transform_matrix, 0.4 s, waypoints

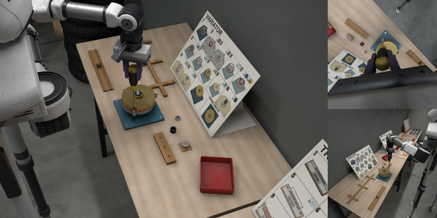R 536 150 1092, 0 0 -100, -80 60 0, 31. Base. Camera 248 -831 1982, 26 64 -72, 93 -36 3
matrix: -0.598 -0.802 0.000 0.536 -0.802 0.598 -0.003 0.150 0.003 -0.002 -1.000 1.092; gripper: 0.031
base: 0.000 0.000 0.000

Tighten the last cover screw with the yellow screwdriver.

matrix: -0.320 -0.947 0.001 0.536 -0.947 0.320 -0.003 0.150 0.003 -0.002 -1.000 1.082; gripper: 0.000
